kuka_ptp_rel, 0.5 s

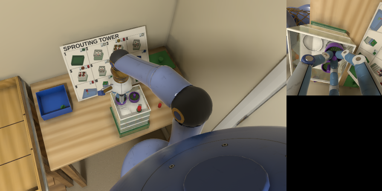R joints 13 4 26 117 -2 59 31, 409 70 201, 0 0 -100, 95 -30 0, 7, tips 0 -11 147, 10 6 147, -10 5 147. Torso joints 544. Base. Camera -35 242 1047, 42 -27 -86, -41 -91 9

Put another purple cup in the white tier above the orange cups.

PTP_REL {A1 -0.30, A2 0.72, A3 0.07, A4 0.78, A5 -0.41, A6 -1.40, A7 0.62}
GRIP(0.0)
